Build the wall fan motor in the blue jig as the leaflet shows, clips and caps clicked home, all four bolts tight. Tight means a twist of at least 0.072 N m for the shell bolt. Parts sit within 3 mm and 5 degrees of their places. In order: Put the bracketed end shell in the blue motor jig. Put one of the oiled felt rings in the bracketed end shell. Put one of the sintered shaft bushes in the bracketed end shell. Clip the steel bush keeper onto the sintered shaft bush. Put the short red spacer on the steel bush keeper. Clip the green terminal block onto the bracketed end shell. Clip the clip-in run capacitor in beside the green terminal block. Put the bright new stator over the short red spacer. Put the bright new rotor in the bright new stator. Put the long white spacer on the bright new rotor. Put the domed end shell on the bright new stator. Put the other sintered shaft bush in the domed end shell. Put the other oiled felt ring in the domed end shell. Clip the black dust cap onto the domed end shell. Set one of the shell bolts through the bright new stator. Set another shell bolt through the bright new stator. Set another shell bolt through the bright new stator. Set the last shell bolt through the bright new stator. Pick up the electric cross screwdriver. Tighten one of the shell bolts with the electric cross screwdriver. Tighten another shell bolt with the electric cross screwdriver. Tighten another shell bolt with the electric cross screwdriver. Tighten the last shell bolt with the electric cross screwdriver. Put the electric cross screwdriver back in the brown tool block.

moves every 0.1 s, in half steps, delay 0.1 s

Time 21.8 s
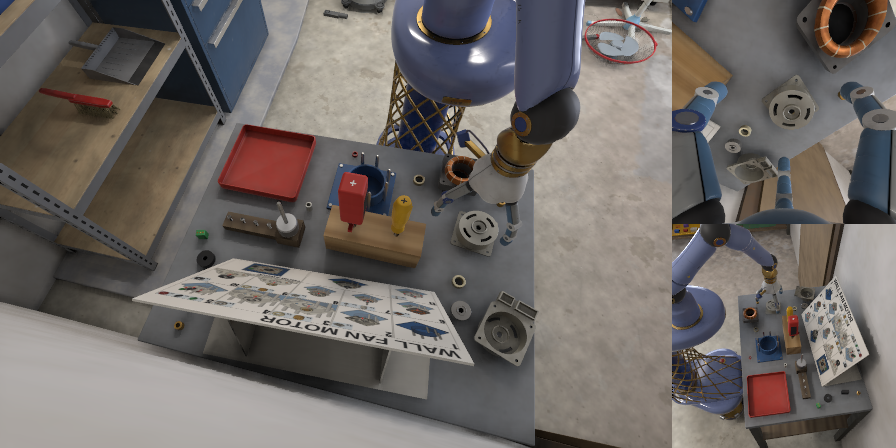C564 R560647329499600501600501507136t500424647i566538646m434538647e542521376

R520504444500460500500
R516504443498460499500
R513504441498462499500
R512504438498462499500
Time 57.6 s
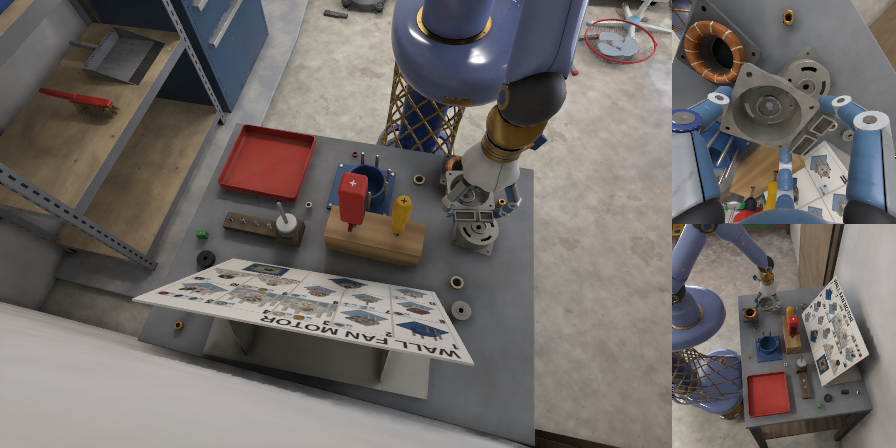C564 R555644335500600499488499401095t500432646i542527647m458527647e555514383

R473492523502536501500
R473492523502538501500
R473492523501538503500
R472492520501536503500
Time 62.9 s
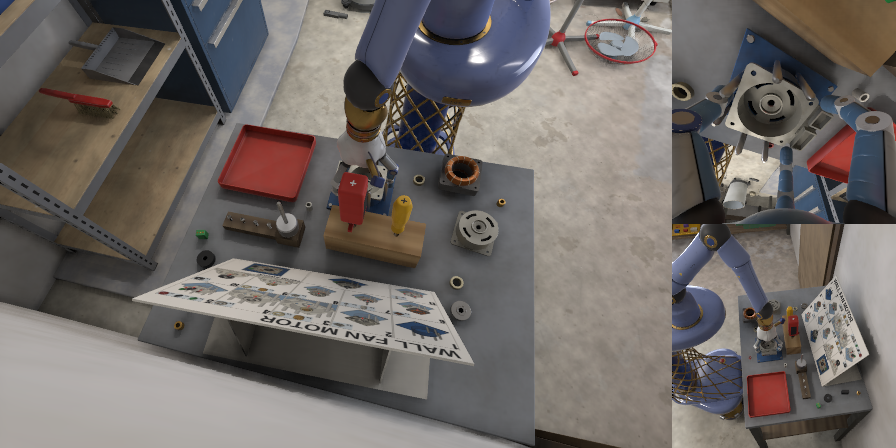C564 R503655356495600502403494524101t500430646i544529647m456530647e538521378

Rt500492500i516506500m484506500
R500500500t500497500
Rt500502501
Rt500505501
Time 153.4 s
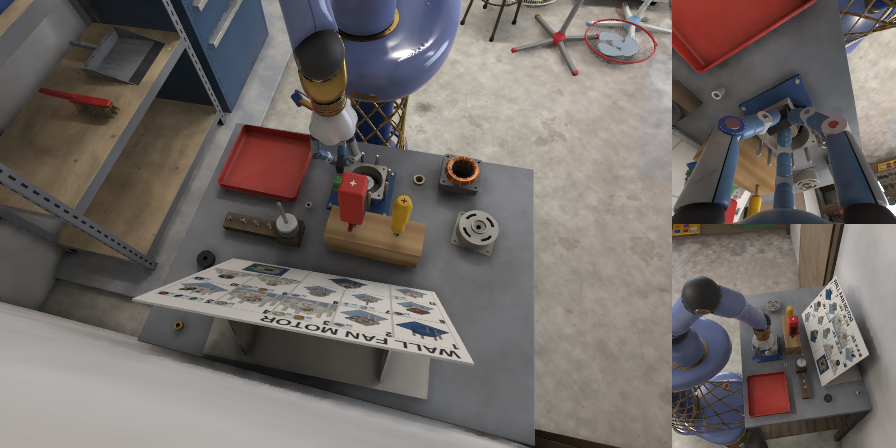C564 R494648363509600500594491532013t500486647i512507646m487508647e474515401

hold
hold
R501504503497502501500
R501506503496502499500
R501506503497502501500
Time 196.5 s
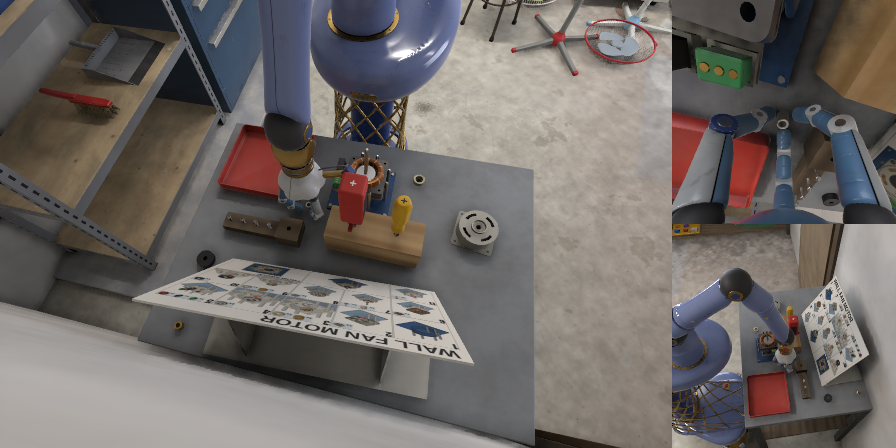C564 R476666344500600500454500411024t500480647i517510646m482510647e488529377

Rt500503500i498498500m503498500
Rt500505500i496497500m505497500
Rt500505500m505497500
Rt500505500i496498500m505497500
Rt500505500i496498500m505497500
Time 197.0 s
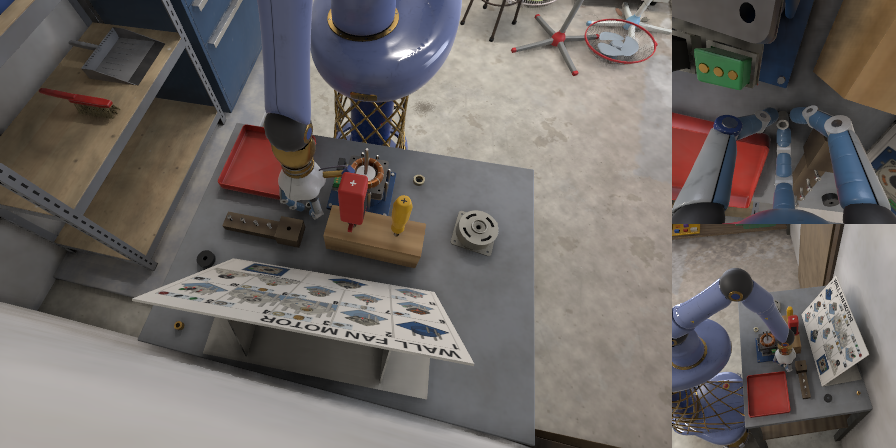C564 R476666344500600500454500411016t500485647i514508647m486508647e488529377

Rt500505500i496498500m505497500
Rt500502499i498499499m503498498
Rt500504497i494496496m507496495
hold
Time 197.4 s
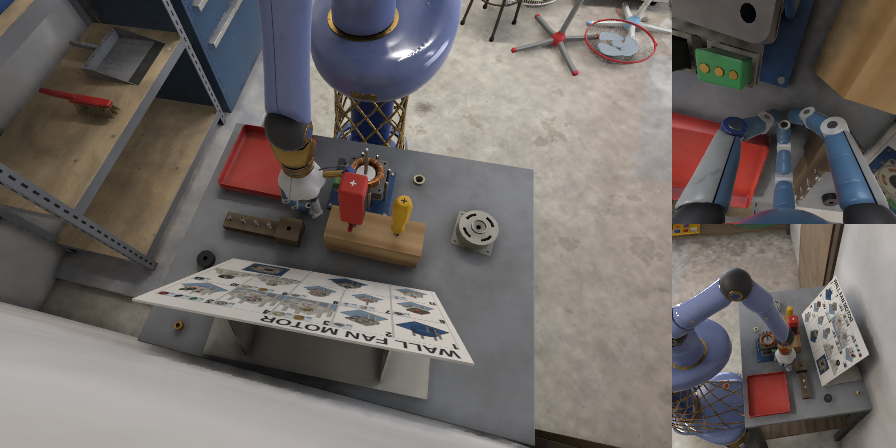C564 R476665344500600500454500411010t500487648i512507647m489506648e488529377

Ri495497497m506497497
hold
R500498500
R500490500
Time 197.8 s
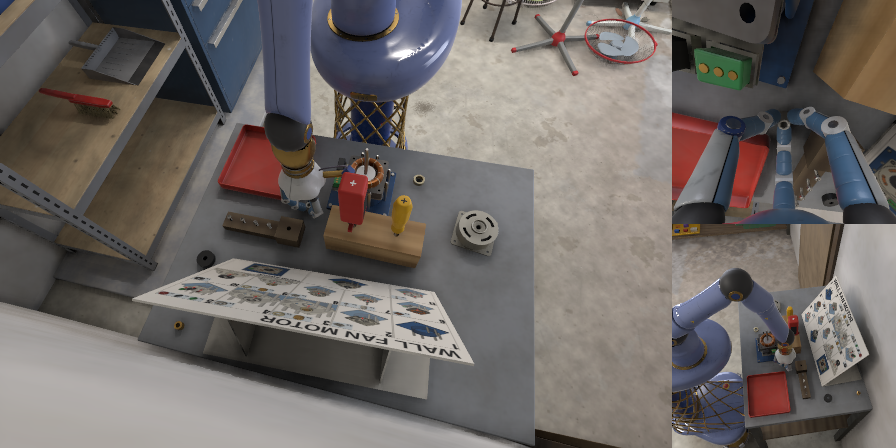C564 R476666344500600500454500411010t500487646i512506646m490506647e488529377

R500480500
R500478500
R500482500
R500490500
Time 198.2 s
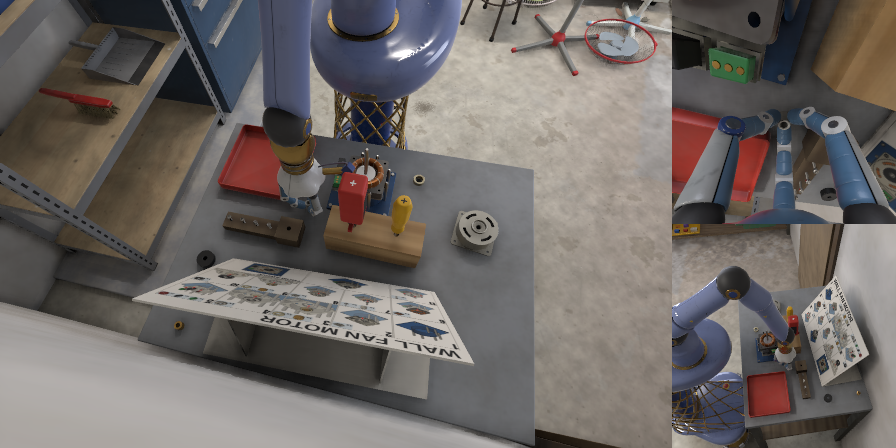C564 R476662344500600500455500411010t500487646i512507646m490506647e489526379

Rm505496497
R500498500
hold
hold
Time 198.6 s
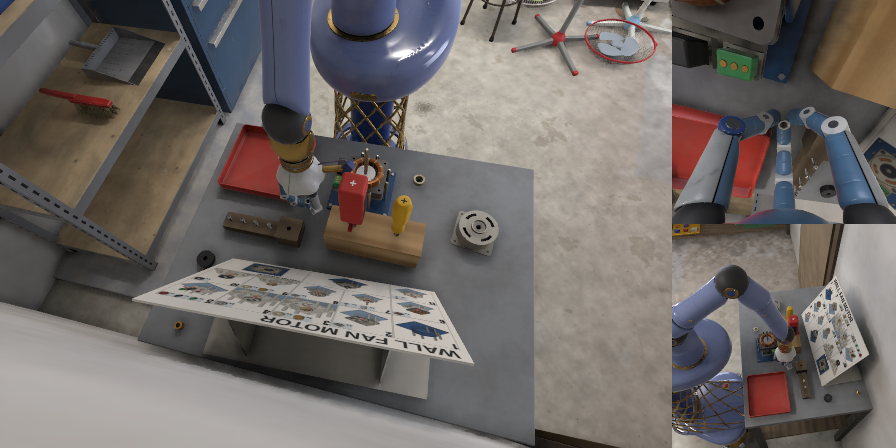C564 R476661344500600500454500411010t500487646i512507646m489506647e489526379

hold
R503480502
R511458505500498500500
R527436510500492500500
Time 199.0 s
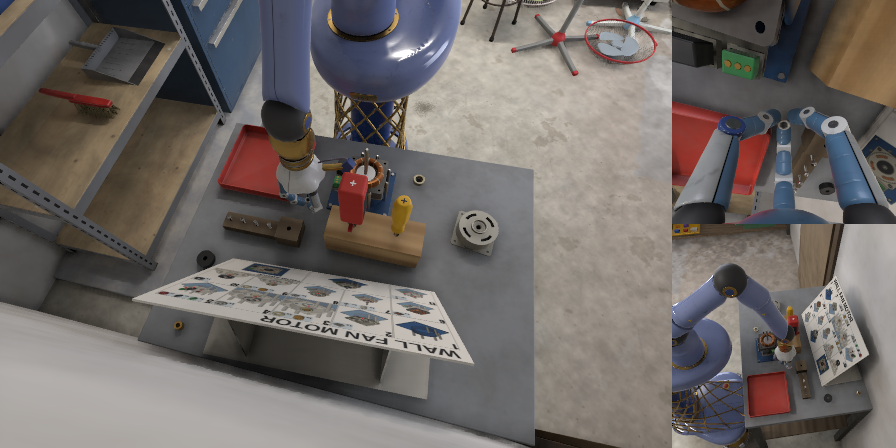C564 R476658344500600500455500411010t500487646i512507646m489506647e490524380

R545426515503486499500
R559422520503482499500
R565424521501478498500
R568424524500476500500
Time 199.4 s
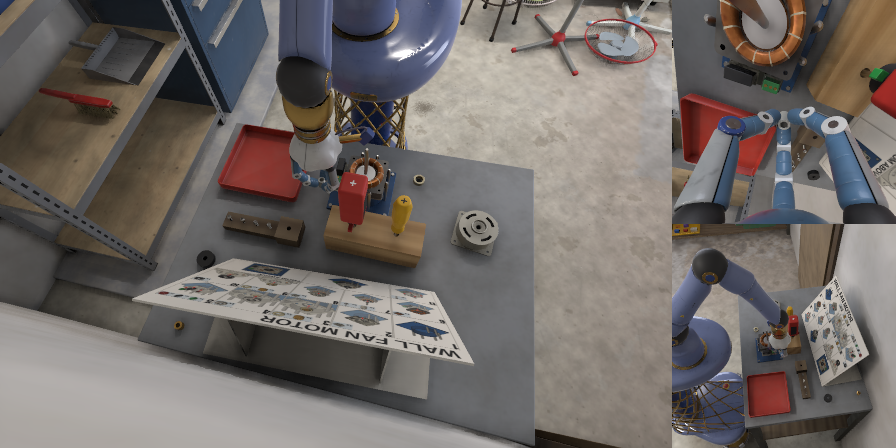C564 R486643348500600500464500407010t500487646i512507646m489506647e497514390

R572426526500476500500
R572432526501478498500
R565442521503482499500
R549464516503490499500
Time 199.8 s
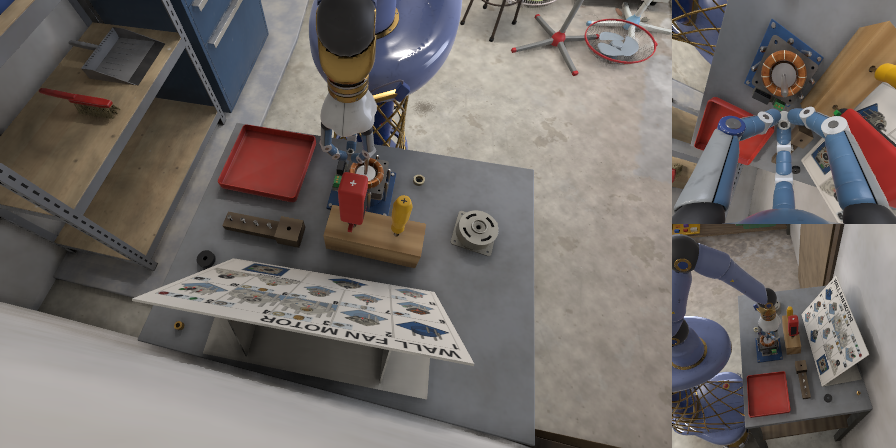C564 R501628353500600499480500402010t500487646i512507646m490506647e504504405

R534486510
R516498505501498498500
R504500501t500505498m504496498
hold
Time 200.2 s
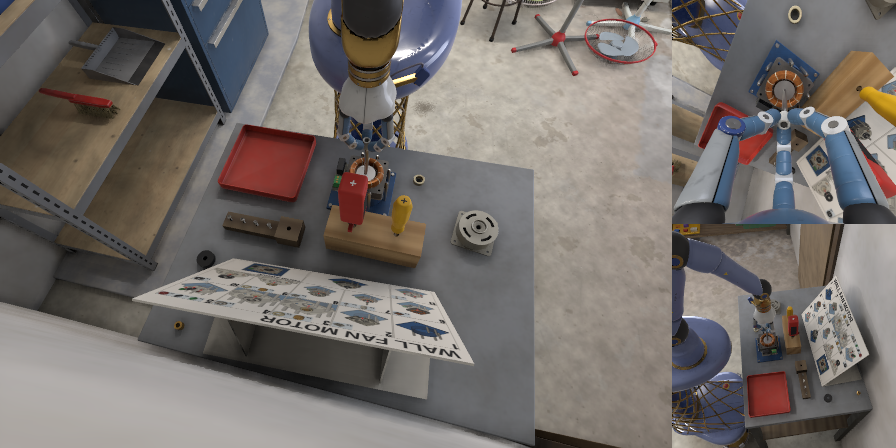C564 R507625355500600500484500401010t500487646i512507646m490506647e507502410

R501500498
hold
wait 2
R502500501501500503500
R503504499
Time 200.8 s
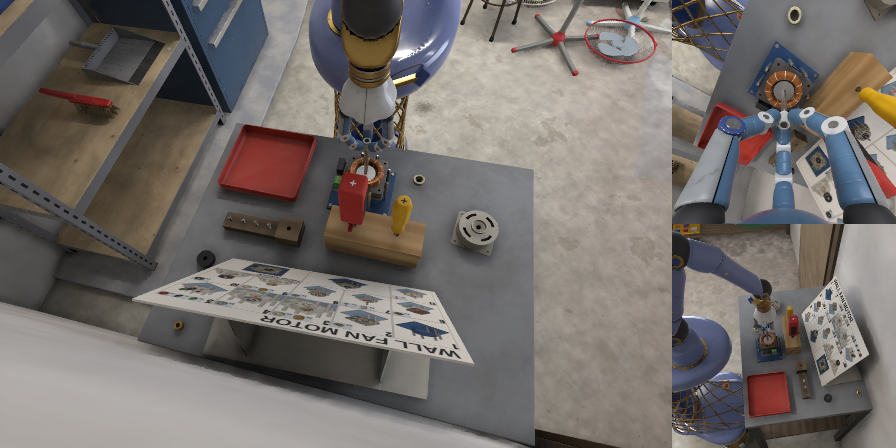C564 R507625354501600500484501401010t500487647i511507646m489506647e507502410

R503510499501500503500
R500518500
R500530500i496496498
R500540500
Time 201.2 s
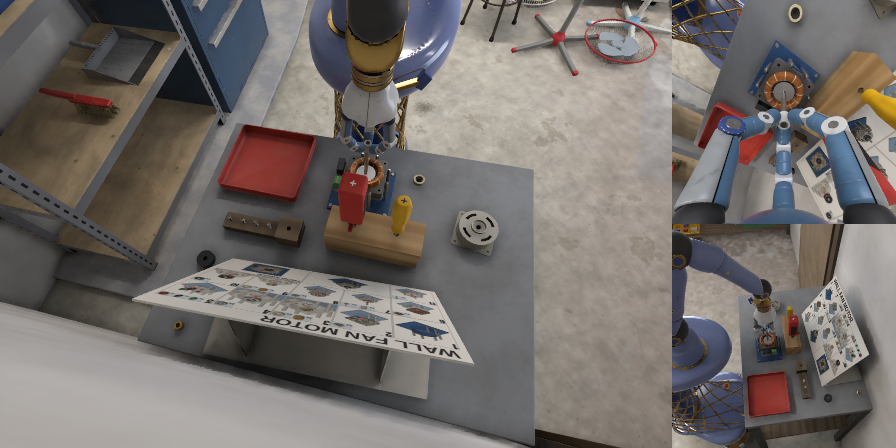C564 R507628354499600501483501401010t500487647i511507646m489506647e507504406

R500550500
R500558500
R500550500
R500538500
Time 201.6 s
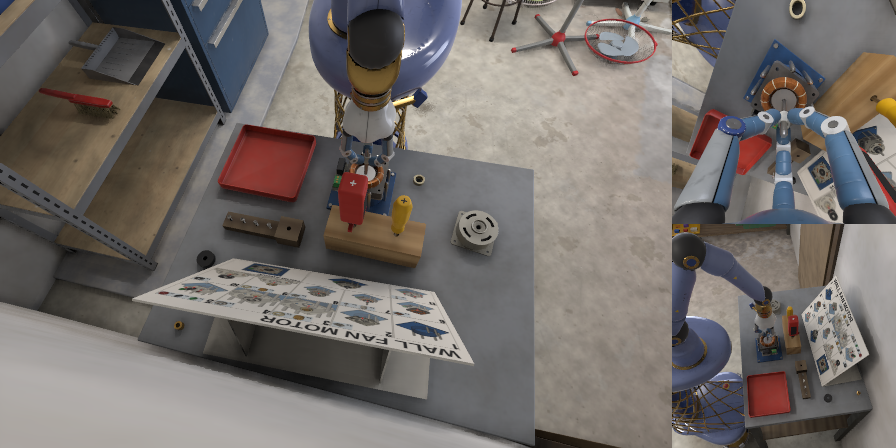C564 R507638354499600501484501401010t500487647i512506646m489506647e507507399

R499526502
R500518500
R500508500
R500502500
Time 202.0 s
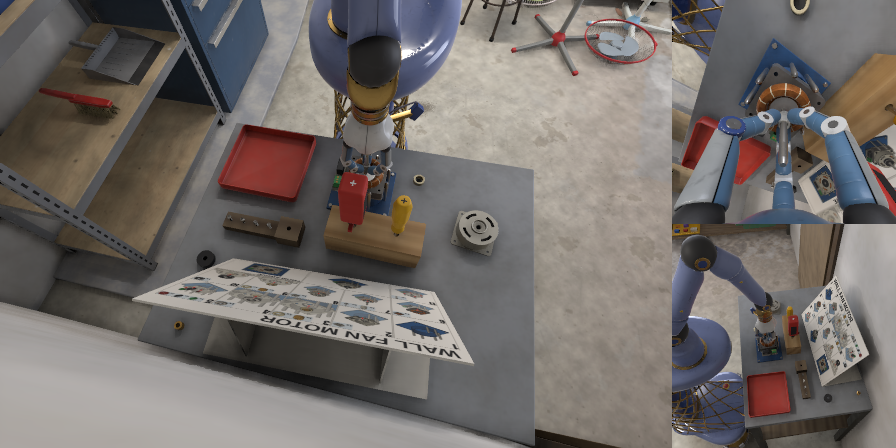C564 R507644354499600501484501401010t500487647i512506646m489506647e507510394

hold
R500500500
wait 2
Rt500502499i498498499m503498499
Rt500499500i499500500m501500500
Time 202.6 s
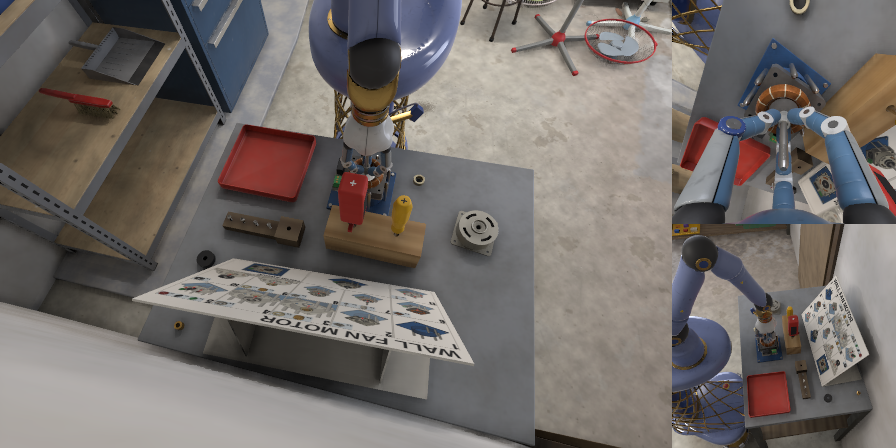C564 R507644354499600501484501401010t500487647i512506646m489506647e507510394

Ri501500500m499500500
Rt500499500i502501500m498501500
Rt500498500i502501500
Rt500497500i503502500m497502500
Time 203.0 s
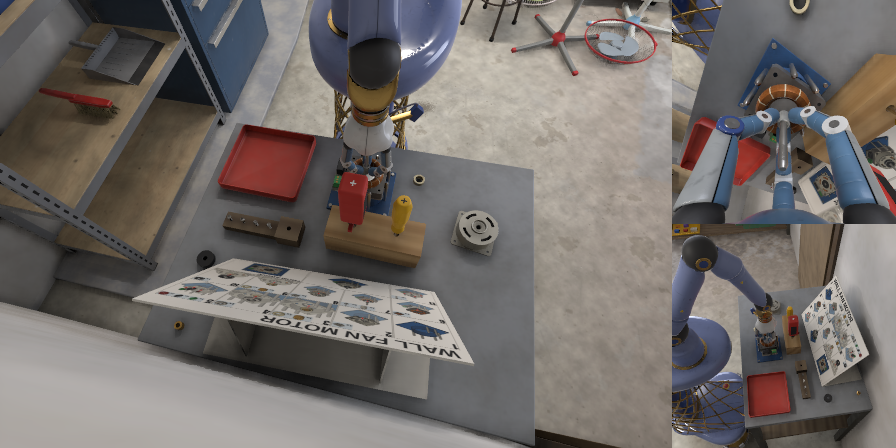C564 R507644354499600501484501401014t500485647i514507647m487507647e507510394

Rt500497500m496502500
hold
hold
hold
hold
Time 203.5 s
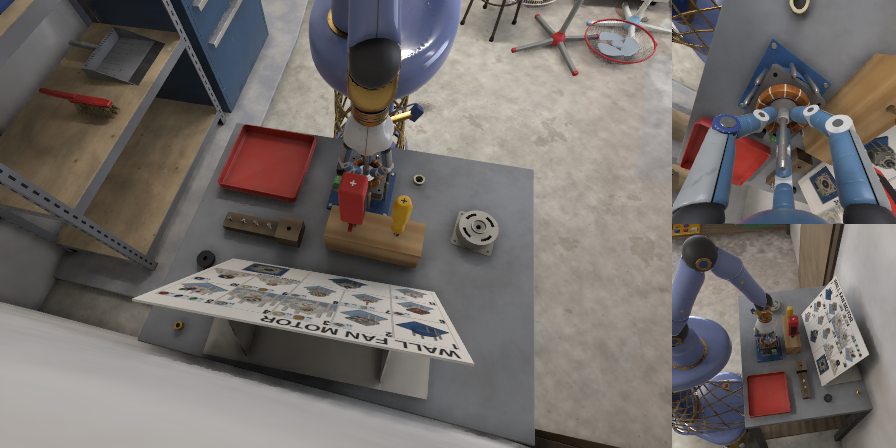C564 R507644354499600501484501401021t500482647i516509647m484509647e507510394

hold
R500494500
R500480500
R500478500
R499486502
R500496500
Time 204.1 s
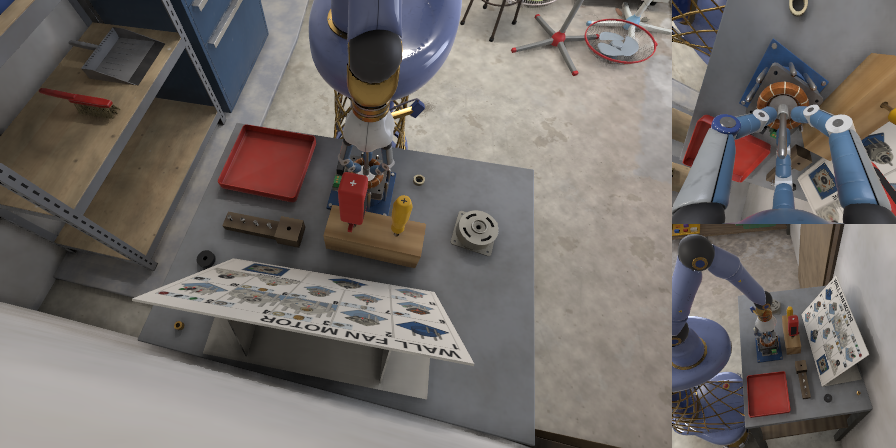C564 R507641354499600501484501401021t500482647i516509647m483509647e507509397

hold
hold
hold
R500478500
R504456498t500498500i501501500m499501500
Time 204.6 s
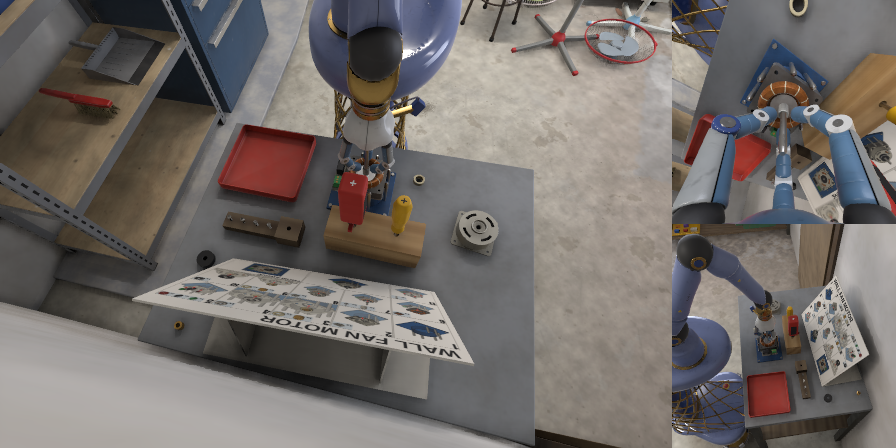C564 R507641354499600501484501401021t500482647i516509647m483509647e507508398

R527452489500496500500t500492500i506504500m494504500
R554464476500492500500t500487500i511507500m490507500
R578494463500486500500t500484500i515509500m486509500
R590524459501482498500t500483500i516509500m484509500
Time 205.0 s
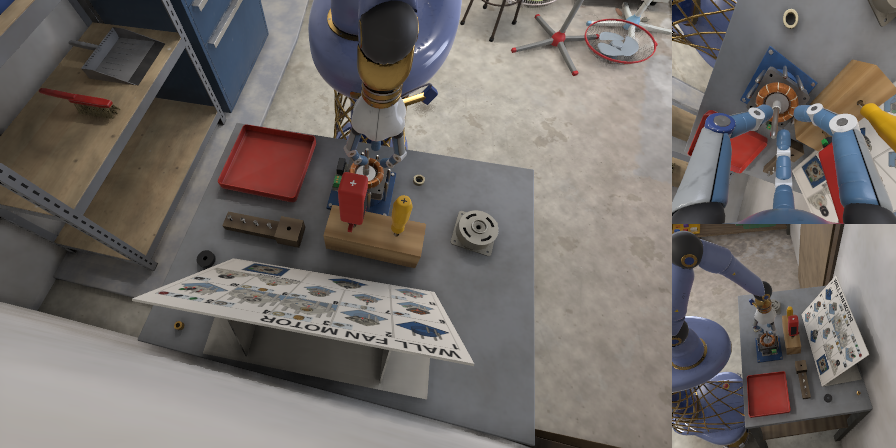C564 R513632352499600500486500401033t500474647i521512647m479512647e509506402

R594540456501480498500t500483500i516509500m484509500
R594540456498478499500t500483499i516509499m484509499
R594540456498476499500t500485499i514508499m486508499
R594540456499474497500i509506500
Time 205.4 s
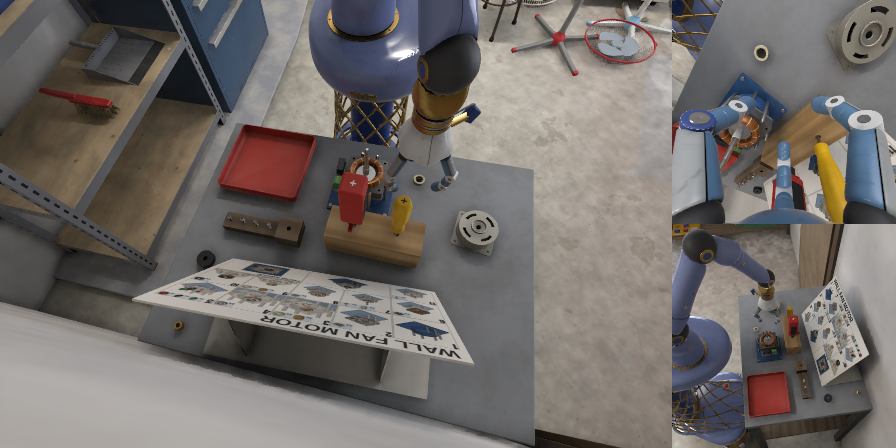C564 R532639343499600501500501400077t500453647i540523647m460523647e517513391

R594540456499476497500i505503500
R594540456497478498500
R590542459497482498500m499501500
R583542461498486499500
